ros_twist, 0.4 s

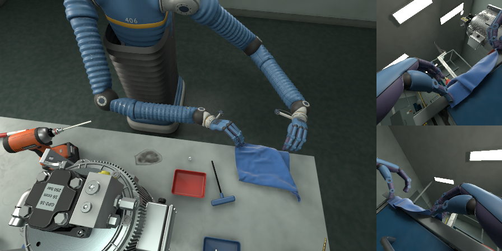R 572 574 10, 59 76 -27, 17 21 96, 0, tips 13 37 144, 20 47 143, 6 47 144, -10 42 137. L 572 777 14, 87 -28 -41, -39 12 -91, 50, tips 15 -9 144, 23 -74 142, 6 -74 142, -11 -75 137. Camera 955 380 837, -46 -5 -88, -13 99 1

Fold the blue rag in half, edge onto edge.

right_twist: {linear: {x: 0.000, y: 0.000, z: 0.000}, angular: {x: 0.00, y: 0.00, z: 0.00}}
right_gripper: {position: 0.000}
right_thumb: {thumb_x: 0.000, thumb_y: 0.000, thumb_z: 0.000}
right_index: {index_x: 0.000, index_y: 0.000, index_z: 0.000}
right_middle: {middle_x: 0.000, middle_y: 0.000, middle_z: 0.000}
right_ring: {ring_x: 0.000, ring_y: 0.000, ring_z: 0.000}
left_twist: {linear: {x: 0.005, y: 0.008, z: -0.036}, angular: {x: 0.15, y: 0.44, z: 0.00}}
left_gripper: {position: 0.050}
left_thumb: {thumb_x: 0.000, thumb_y: 0.000, thumb_z: 0.000}
left_index: {index_x: 0.000, index_y: 0.000, index_z: 0.000}
left_middle: {middle_x: 0.000, middle_y: 0.000, middle_z: 0.000}
left_ring: {ring_x: 0.000, ring_y: 0.000, ring_z: 0.000}
